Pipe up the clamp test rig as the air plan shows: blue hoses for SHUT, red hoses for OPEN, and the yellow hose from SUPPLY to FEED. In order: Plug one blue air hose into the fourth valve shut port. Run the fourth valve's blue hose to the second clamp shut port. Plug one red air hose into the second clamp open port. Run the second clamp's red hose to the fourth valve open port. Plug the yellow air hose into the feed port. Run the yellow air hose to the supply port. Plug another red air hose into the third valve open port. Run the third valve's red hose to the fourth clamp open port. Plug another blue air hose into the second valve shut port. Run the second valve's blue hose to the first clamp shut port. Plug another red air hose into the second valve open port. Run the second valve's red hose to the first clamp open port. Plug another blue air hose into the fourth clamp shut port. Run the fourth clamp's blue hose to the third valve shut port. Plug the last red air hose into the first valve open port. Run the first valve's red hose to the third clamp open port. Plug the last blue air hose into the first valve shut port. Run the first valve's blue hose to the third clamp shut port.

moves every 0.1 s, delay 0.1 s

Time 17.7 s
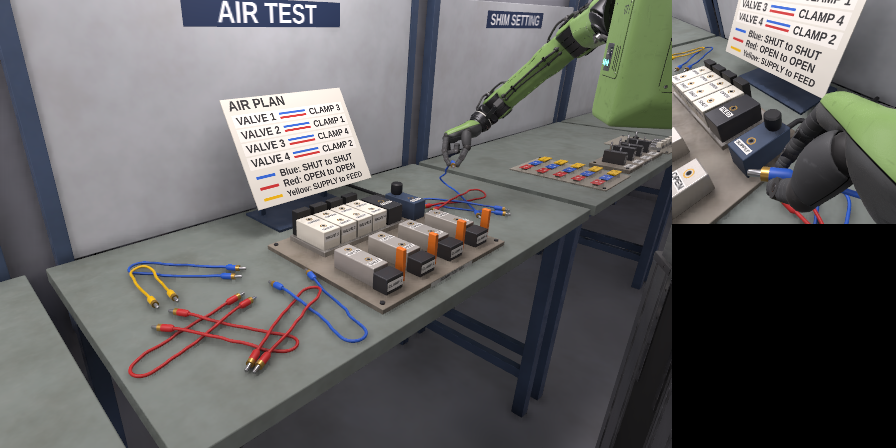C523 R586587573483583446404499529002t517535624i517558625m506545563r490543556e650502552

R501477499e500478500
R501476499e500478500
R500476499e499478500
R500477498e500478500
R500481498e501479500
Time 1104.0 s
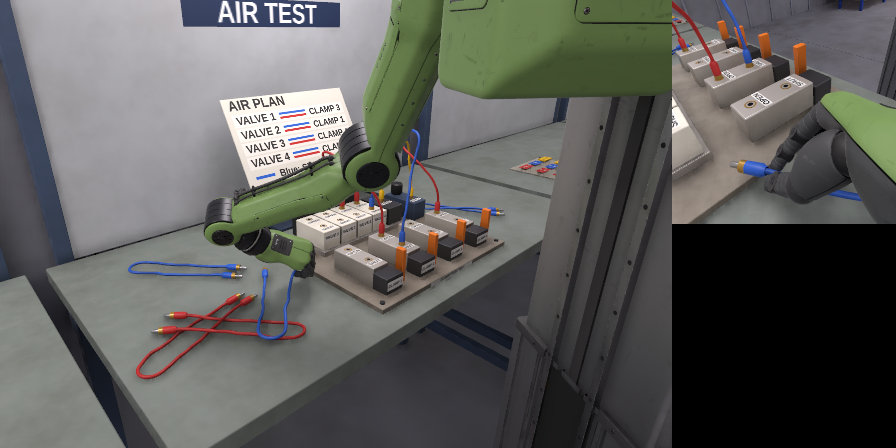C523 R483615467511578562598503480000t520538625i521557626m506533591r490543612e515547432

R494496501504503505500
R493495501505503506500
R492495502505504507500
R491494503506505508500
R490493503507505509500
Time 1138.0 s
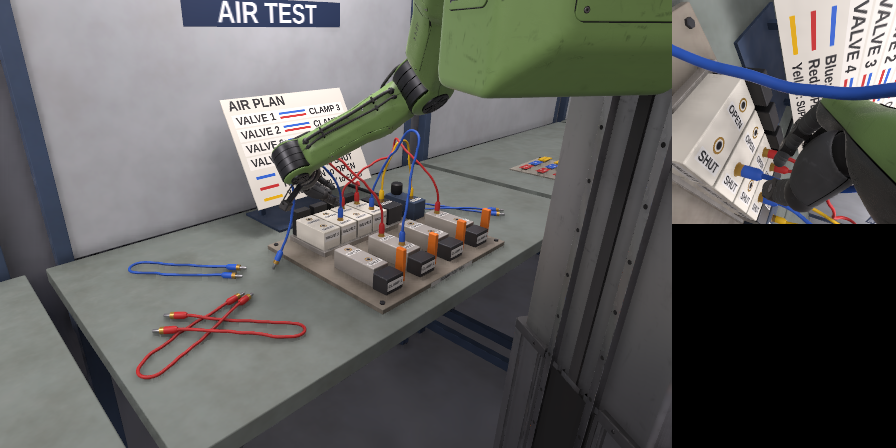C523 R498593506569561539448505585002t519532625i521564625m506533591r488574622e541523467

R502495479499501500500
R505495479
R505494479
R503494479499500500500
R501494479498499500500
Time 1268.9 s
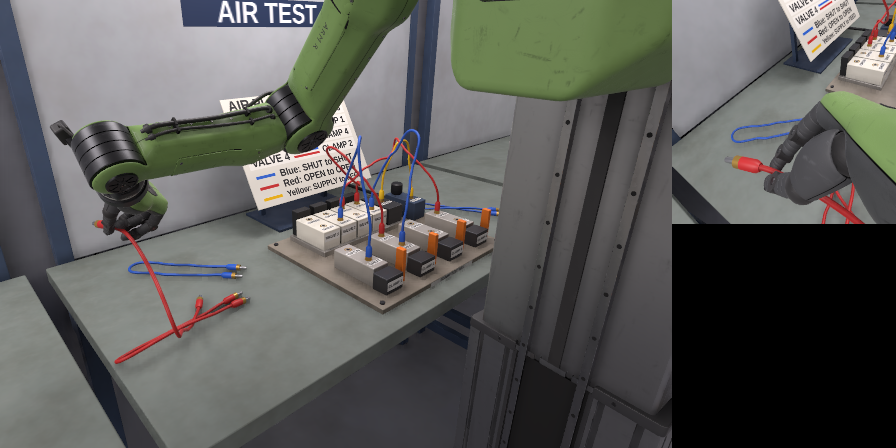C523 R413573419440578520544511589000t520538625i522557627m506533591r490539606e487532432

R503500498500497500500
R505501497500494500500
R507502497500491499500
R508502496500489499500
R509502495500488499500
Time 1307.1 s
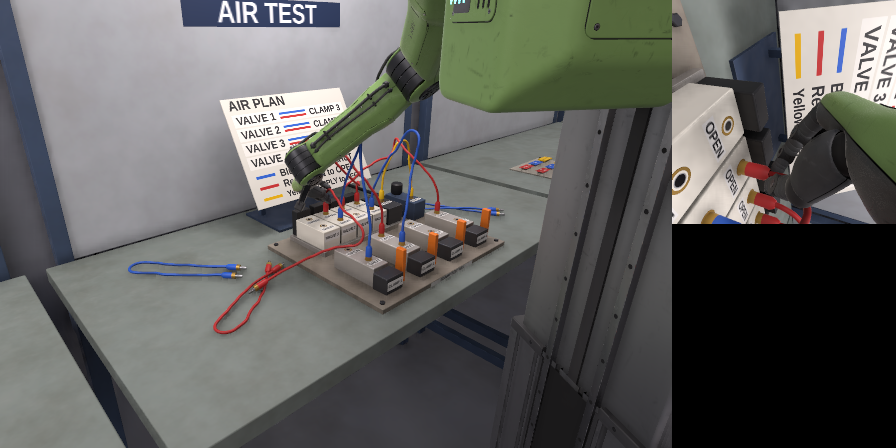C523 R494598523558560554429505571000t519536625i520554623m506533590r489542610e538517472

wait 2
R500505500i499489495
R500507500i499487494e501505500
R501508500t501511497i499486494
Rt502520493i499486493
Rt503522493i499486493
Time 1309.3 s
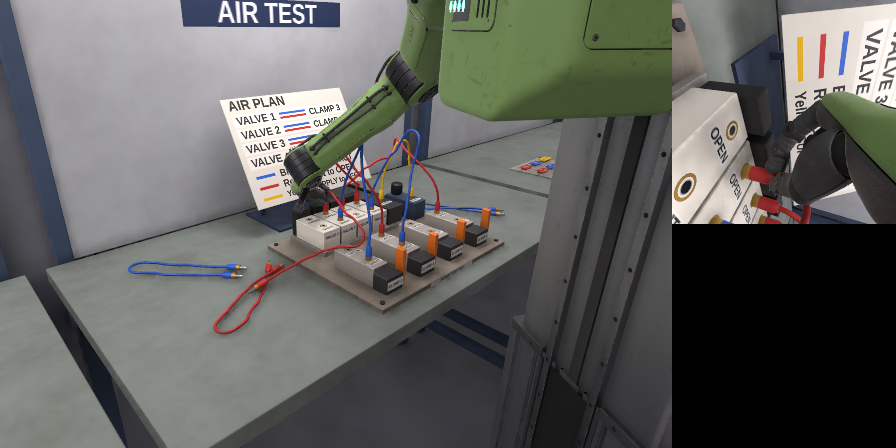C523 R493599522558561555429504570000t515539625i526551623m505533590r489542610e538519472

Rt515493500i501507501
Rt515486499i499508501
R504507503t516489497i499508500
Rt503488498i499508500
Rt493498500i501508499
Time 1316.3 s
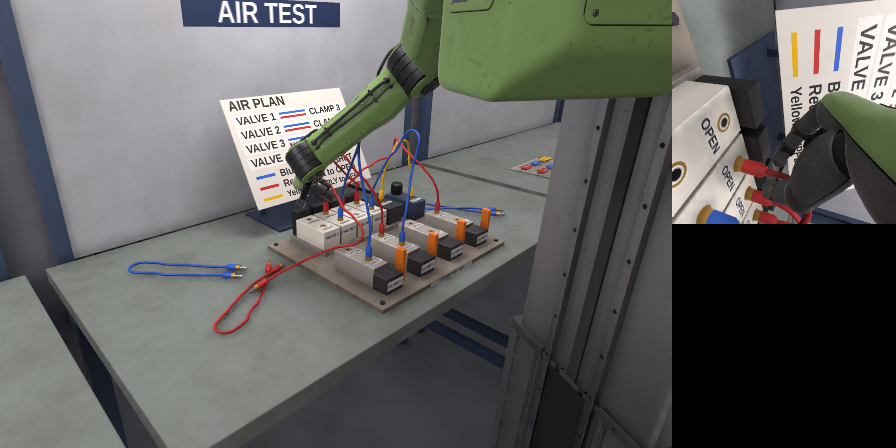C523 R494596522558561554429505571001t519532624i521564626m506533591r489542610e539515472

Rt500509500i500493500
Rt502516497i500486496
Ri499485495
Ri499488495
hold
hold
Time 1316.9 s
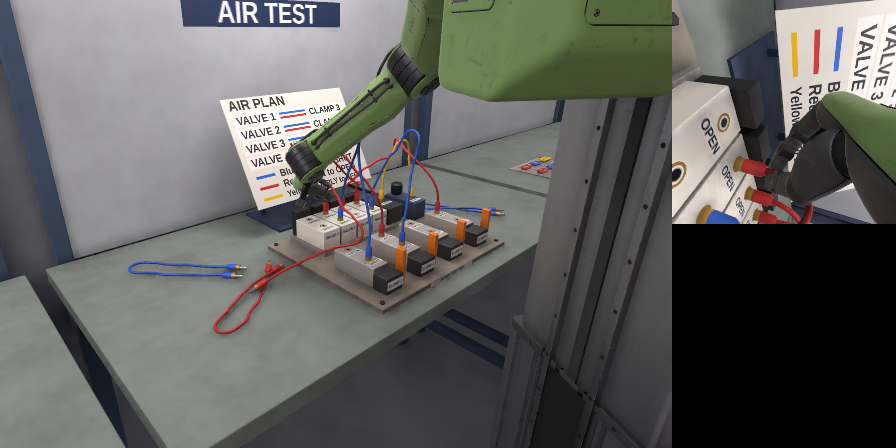C523 R494596522558561554429505571000t520539624i521557625m506533591r489542610e539515472

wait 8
R500499500
R500497500e500497500
R500496500
hold
hold
hold
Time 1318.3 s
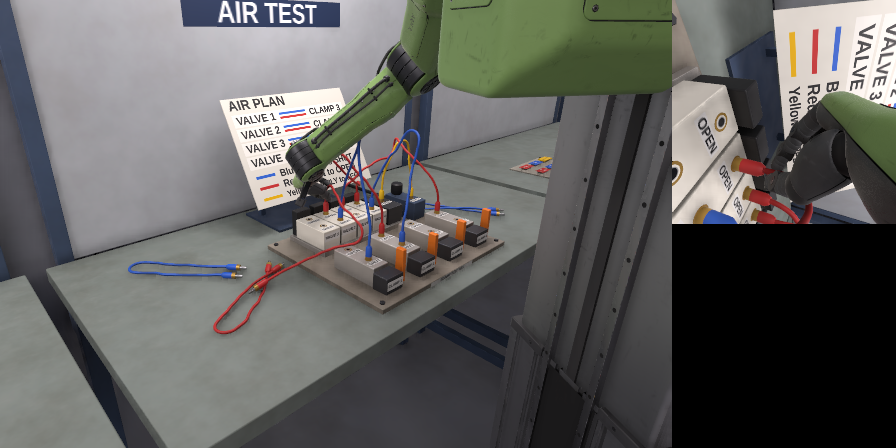C523 R494596523558561554429505571000t520539624i521557625m506533591r489542610e539514472

R500497499
R500496499e500497499
hold
hold
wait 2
R499497498
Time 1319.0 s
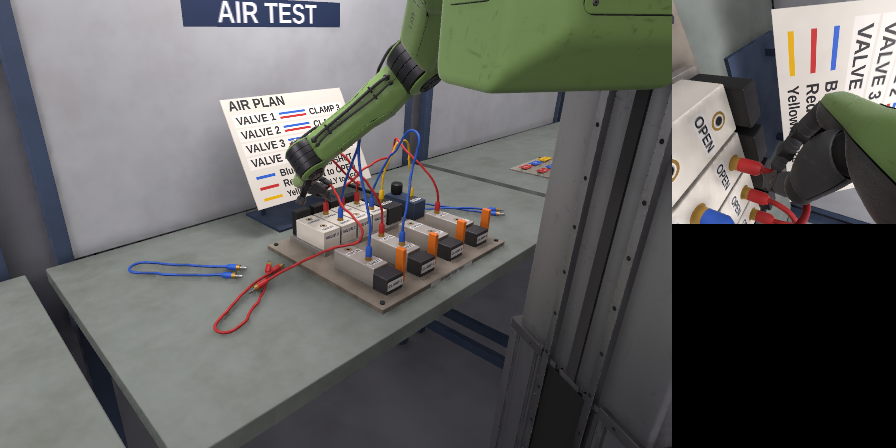C523 R495595523558561554429506571000t521538625i521556625m506533591r489542610e539514472

R499496498
hold
hold
hold
R500497498e500498499
R500496498
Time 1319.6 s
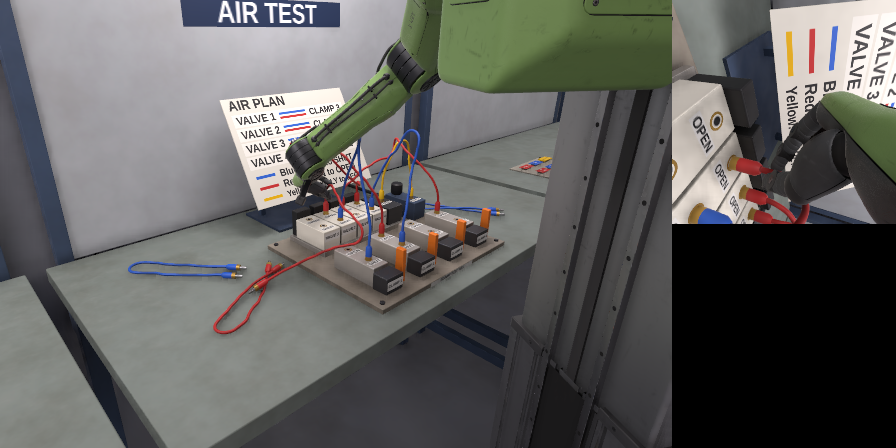C523 R494595523558561554429505571000t522538625i521556625m506533591r489542610e539513472

hold
R499497498
hold
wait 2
R500500498
R500505498e500506499
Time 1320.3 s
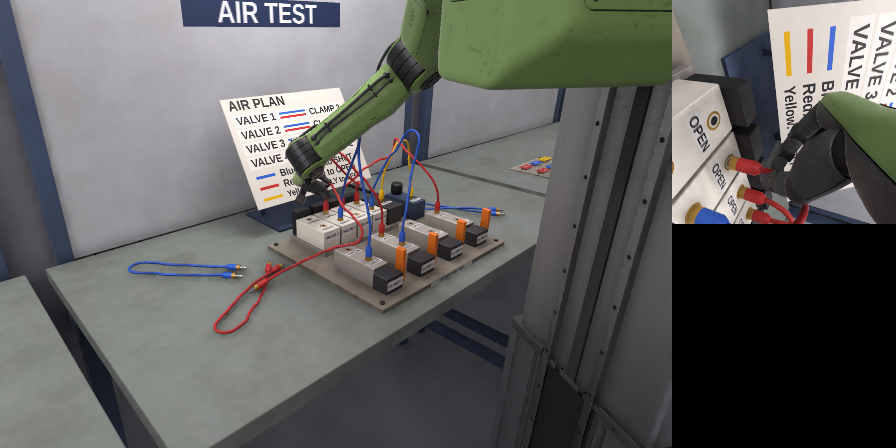C523 R494594523558561554429505571000t522538625i521556625m506533591r489542610e539513472

R500509498e500511500
R500510498
Ri500489495
hold
hold
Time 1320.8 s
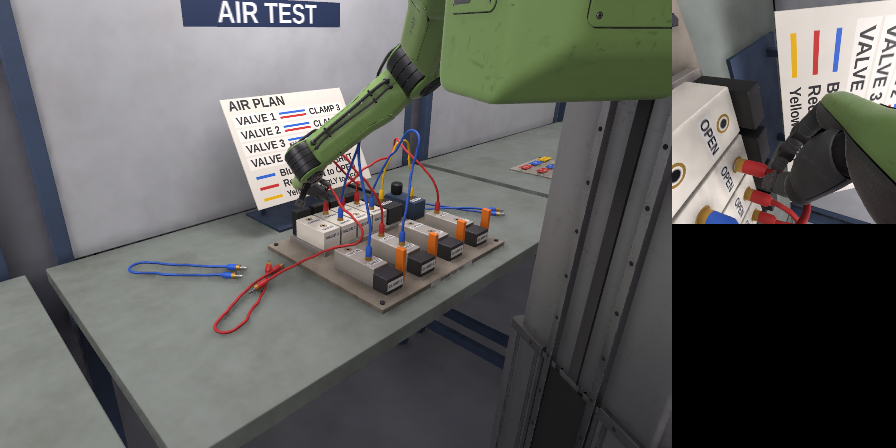C523 R494596522559560554429505571000t522538625i521556624m506533591r489542610e538516472

R501505500
hold
hold
R501506499e502504500
R501507500
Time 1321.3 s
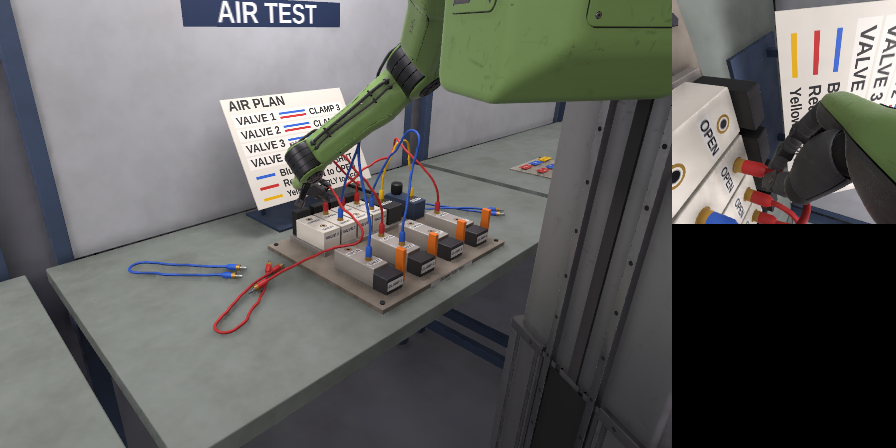C523 R494596522559560554429505571000t522538625i521556624m506533591r489542610e538516472

R501507500
hold
hold
hold
R501506500
R501508500e502504500
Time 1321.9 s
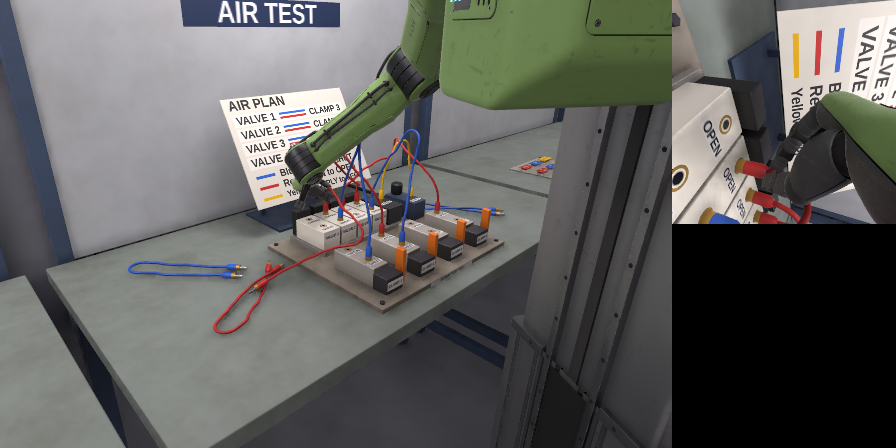C523 R494597522559560554429505571000t522538625i521556624m506533591r489542610e538517472

hold
Rt499511496
Rt499519492
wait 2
R501505500t499519493
R501501500e502496499
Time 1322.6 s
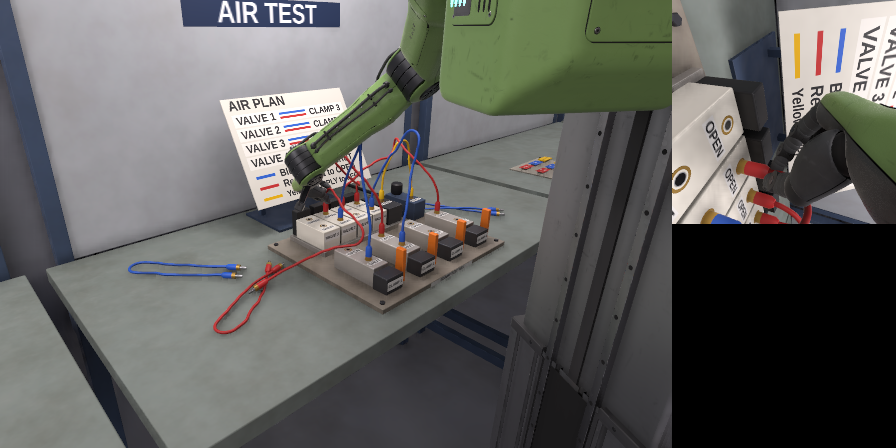C523 R494597522559560555429505571000t521538624i521555623m506533591r489542610e538518472

R501497500e502492499
R501497500
hold
hold
Rt497498499i499508502r499514508
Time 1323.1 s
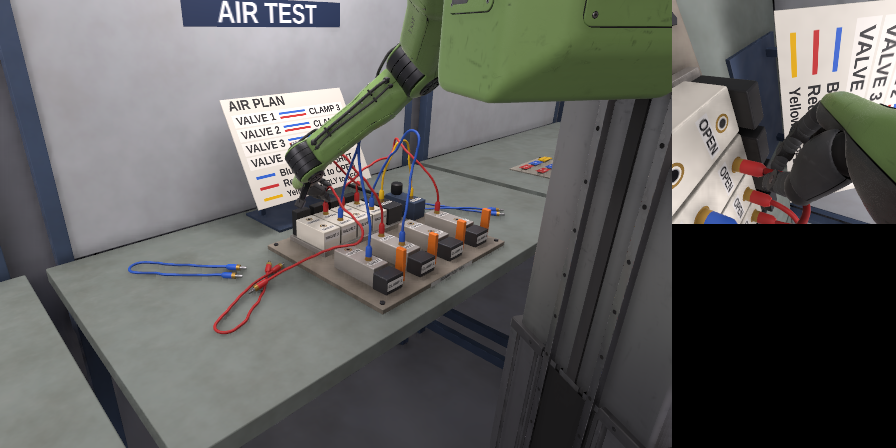C523 R494596522558560554429505571000t522538624i521555624m506533591r489542610e539515472

Rt498495500
Rt498494500r500514507
Rr500513504
Rr500513503
Rr499512502
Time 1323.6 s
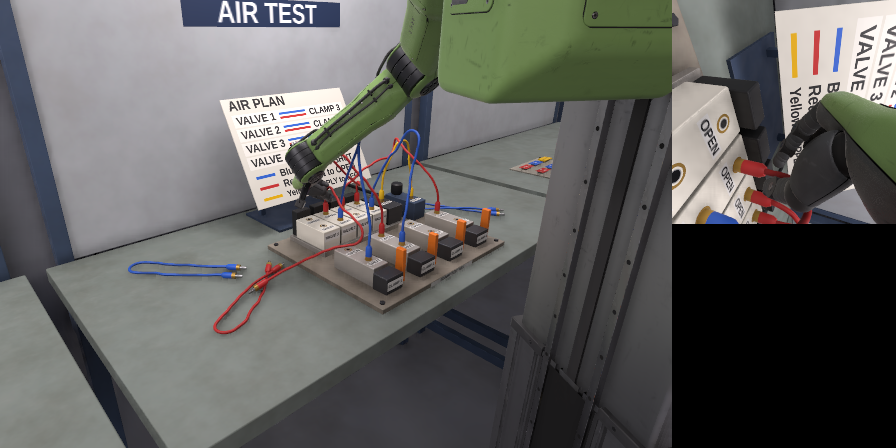C523 R494596522558560554429505570000t520533624i521563626m506533591r488559620e539515472

Rr499510501
hold
Rr500504500
hold
hold
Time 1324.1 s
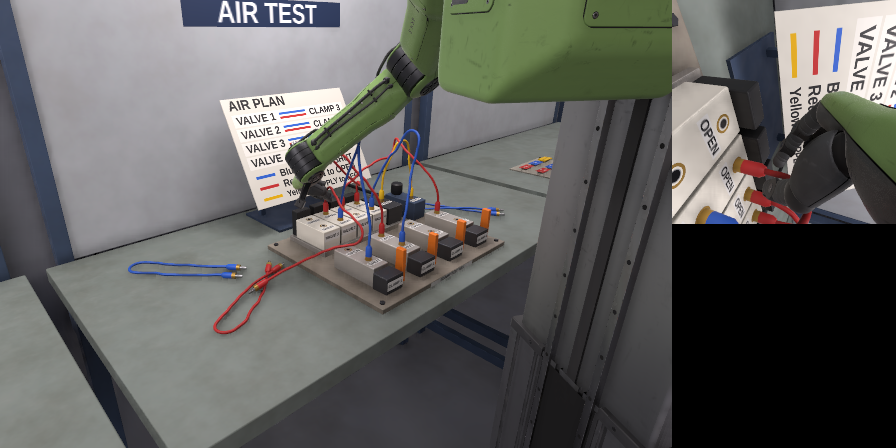C523 R494596522558560554429505570001t519532624i521563626m506533591r487574622e539515472

R498498497
R495497495
R492496494
R491496493
R491496492
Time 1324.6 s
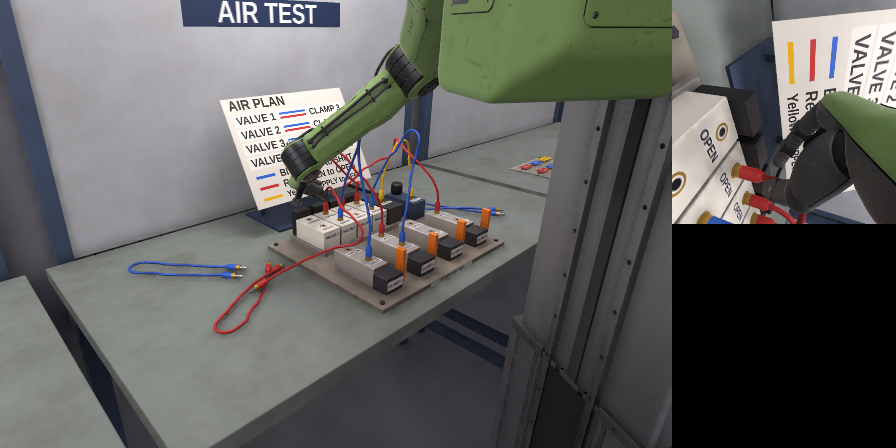C523 R492595520558560554429505570001t520532624i521563626m506533591r487575622e538516472

R491496492
R491496492499500500500
R492496493
R491495493
R491495493
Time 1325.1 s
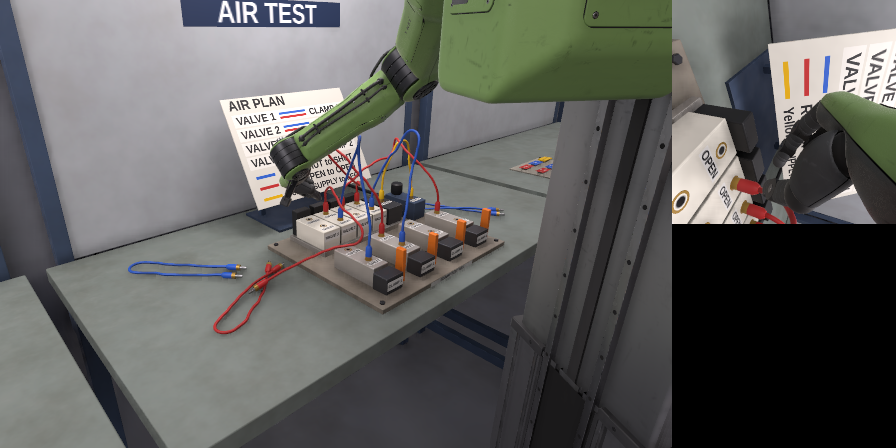C523 R487593516558561554429505570001t520532624i521563626m506533591r487575622e536517471

R491496492
R491496492499500500500
R492496493
R493497494499500500500
R493497494
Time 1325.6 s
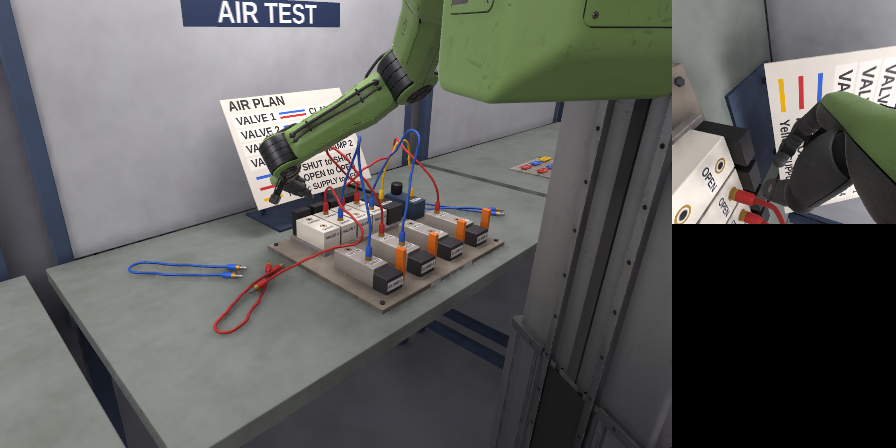C523 R482591512558561554429506570001t520532624i521563626m506533591r487575622e534518470

R493497495
R496498497499500500500
R499499499
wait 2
Rr500491500
hold
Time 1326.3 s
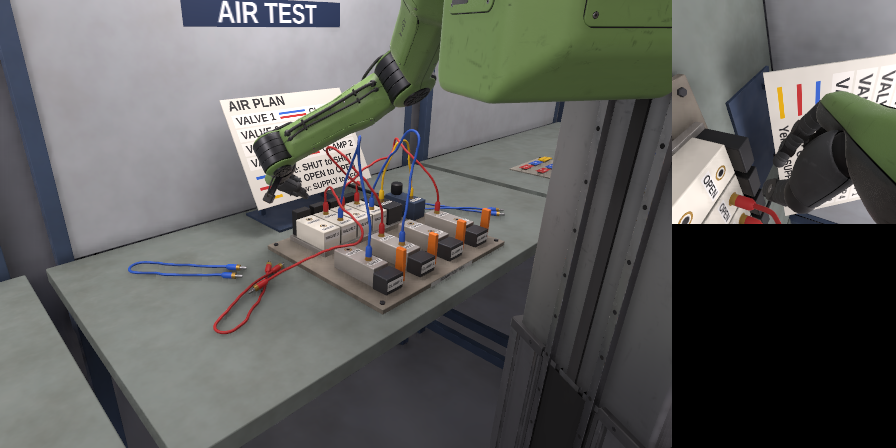C523 R480590510558562553429506570001t520532624i521563626m506533591r487574622e533519469

hold
hold
hold
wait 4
R500500498499500503500
R499501497499499505500
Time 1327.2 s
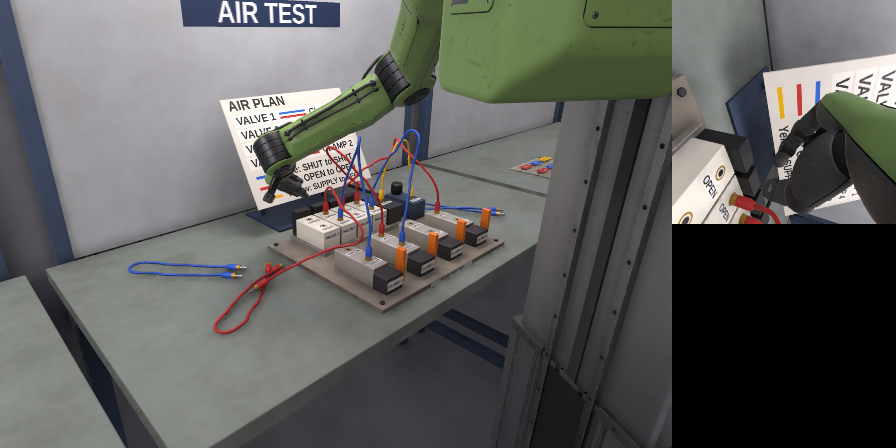C523 R480590510558562553429506570001t520532624i521563626m506533591r487566621e533519469

R499503495498498507500
R499504493497497510500
R499505491496497512500
R499505491495499513500
R498506491494500513500
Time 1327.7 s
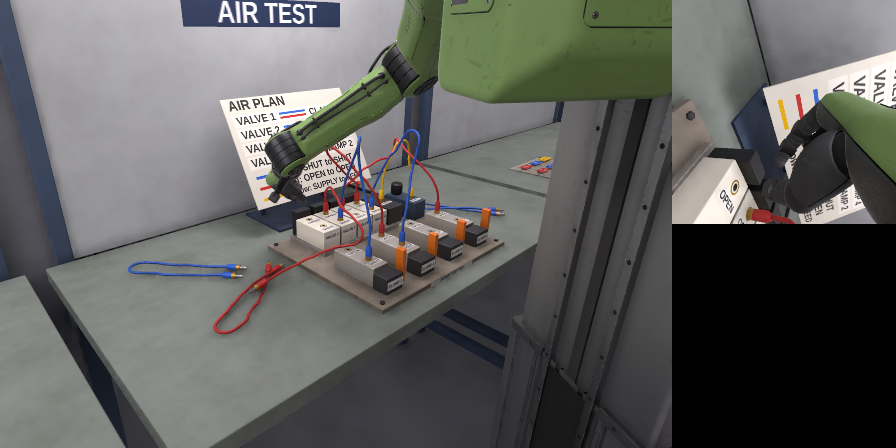C523 R479592507544573552426496567001t520532624i521563626m506533591r487566621e536515472

R498506491493501513500
R498506492493503513500
R498506492493504513500
R499506493493505513500
R499506493492506512500
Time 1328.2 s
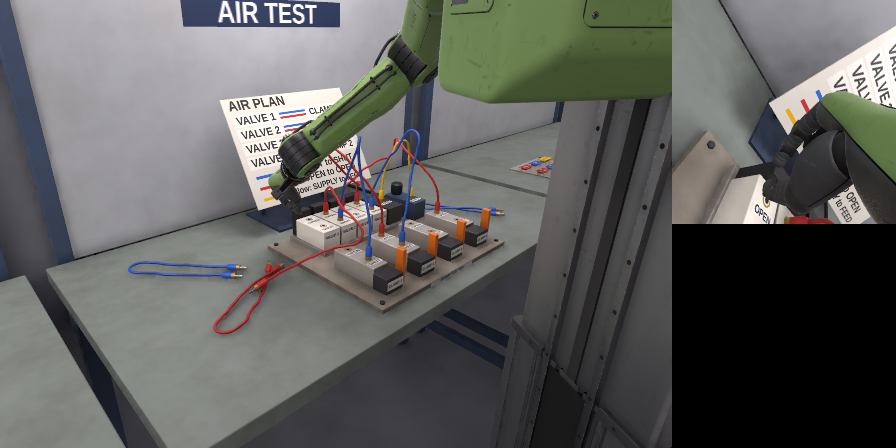C523 R477596502525588541431486571001t520532624i521563626m506533591r487566621e539511474

R499505492492506512500
R500504492492507512500
R500503493493507511500
R501503494493507511500
R501503494492508511500
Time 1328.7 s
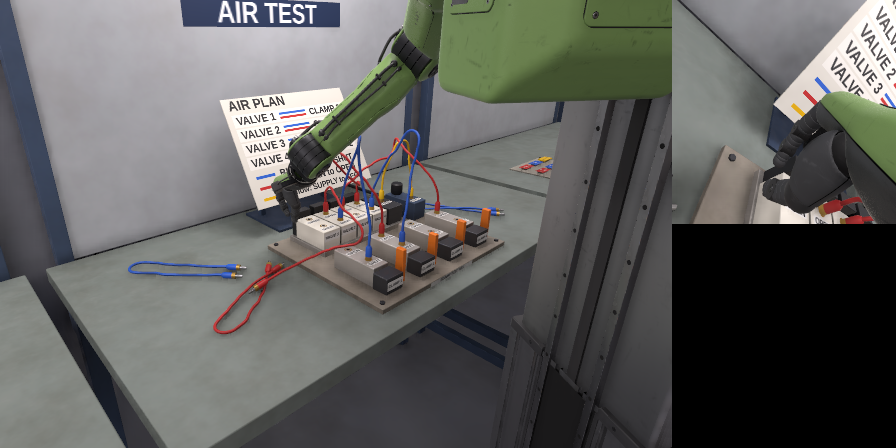C523 R476599498508596526444483581001t520532624i521563626m506533591r487566621e541508476

R501503494492508511500
R501503493492508510500
R502502493492509510500
R503502494492509510500
R503502495492509510500
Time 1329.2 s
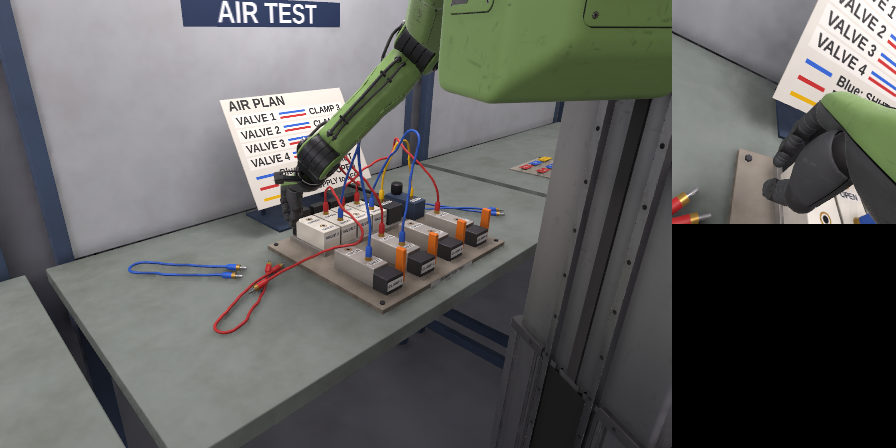C523 R476601494491599512462486591001t520532624i521563626m506533591r487566621e542505477

R503502495492508509500
R503502495493507508500
R503502496493507506500
R503502497494506505500
R503501497495505504500
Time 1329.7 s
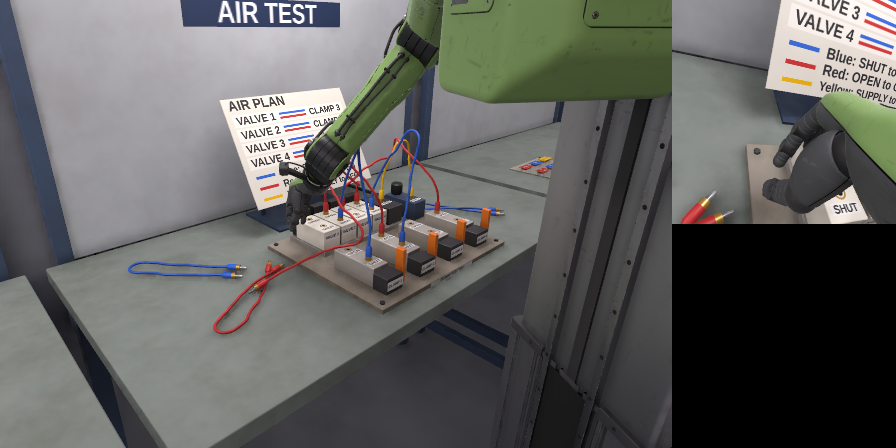C523 R477602491477597500477494597001t520532624i521563626m506533591r487566621e543503478

R503501498496504503500
R501501498498503502500
R500500499
hold
hold
hold
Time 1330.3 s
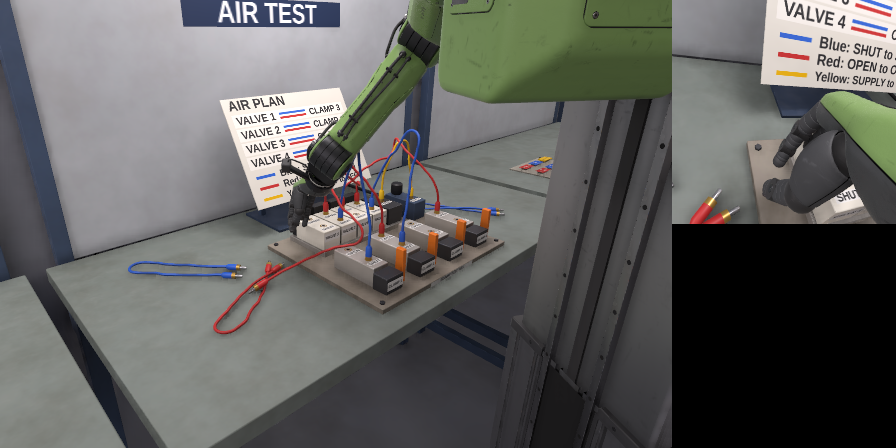C523 R477602490472596497482498598001t520532624i521563626m506533591r487566621e543502478

B494500509
B484500524
B473499542
R502499499 B465498555
R501499499500499500500 B459498563
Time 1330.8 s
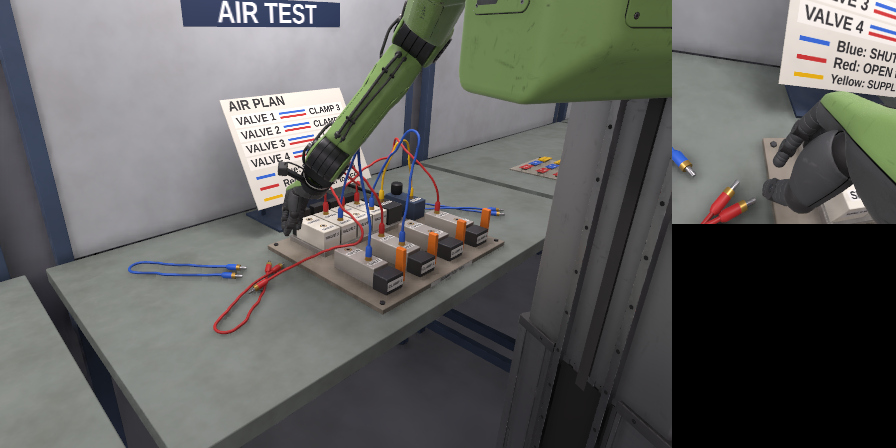C523 R474602484473596495473498596001t520532624i521563626m506533591r487566621e542502478

B456497566
B457497566
B462498559
B469498546
B478499533
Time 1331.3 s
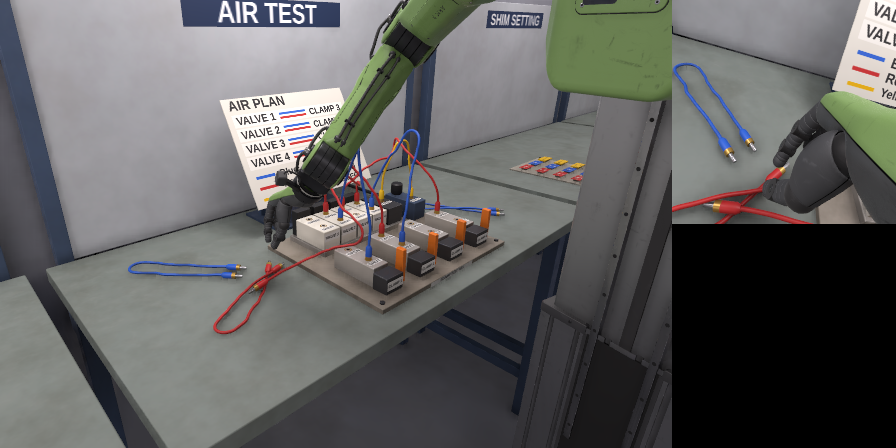C523 R469602467475596489451497587001t520532624i521563626m506533591r487566621e536502477

R499500500 B489500516
R500500501
R499500500
hold
R500500499500501500500
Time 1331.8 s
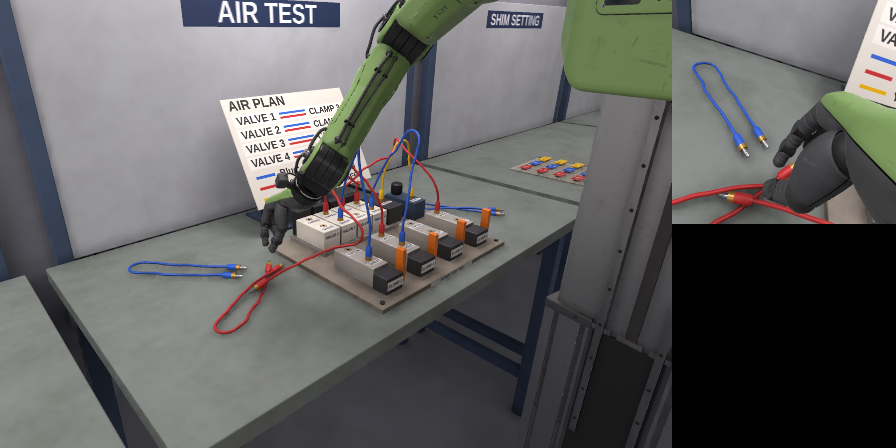C523 R468602464476596487447498585001t520532624i521563626m506533591r487566621e534502477

hold
hold
hold
hold
R500501500
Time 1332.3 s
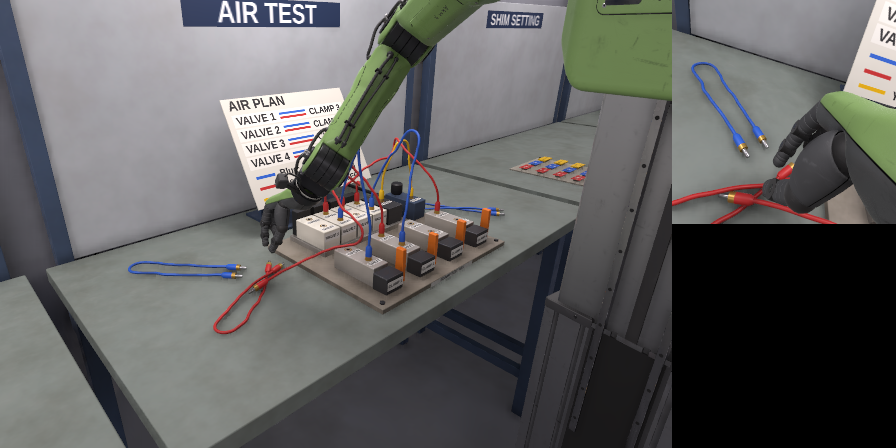C523 R468602464475596488448497585001t520532624i521563626m506533591r487566621e534502477

R500506500e500506500
R501514500e500515500
R500521500e502523499
R500525500e504527498
R500524500e502525499
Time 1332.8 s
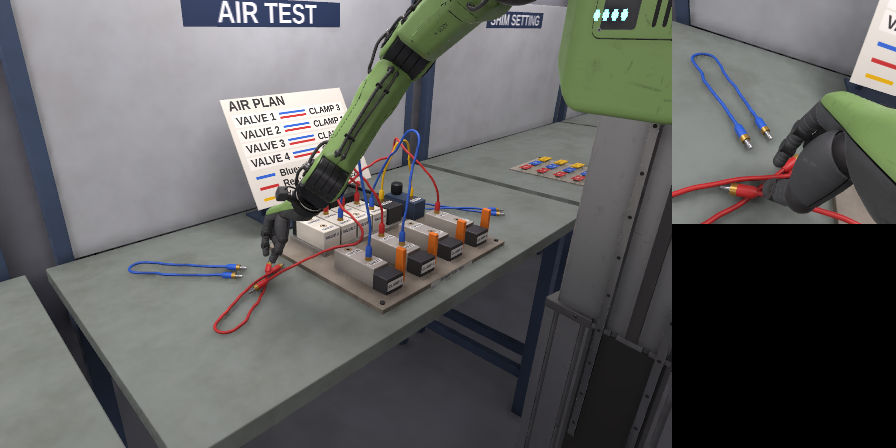C523 R468609464476596488448498585001t520532624i521563626m506533591r487566621e535509476

R500518500e497517501
R500510500e494507503
hold
hold
hold
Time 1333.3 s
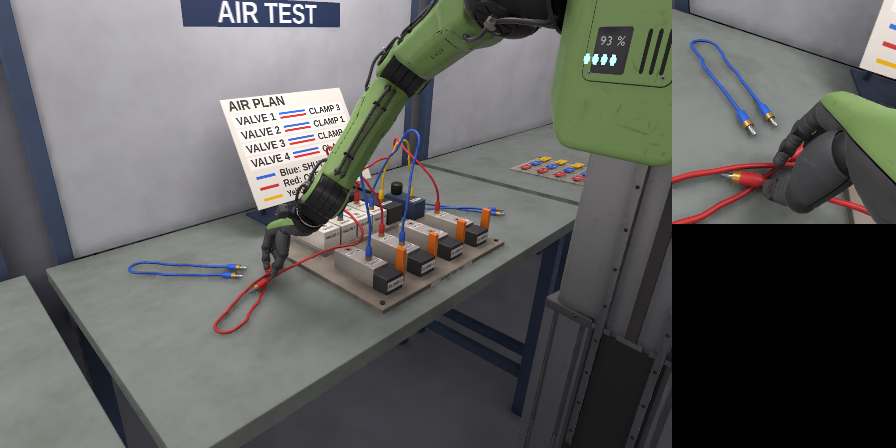C523 R468616464475596488447497585001t520532624i521563626m506533591r487566621e534516477

hold
hold
R500502500
R500504500
R500505500
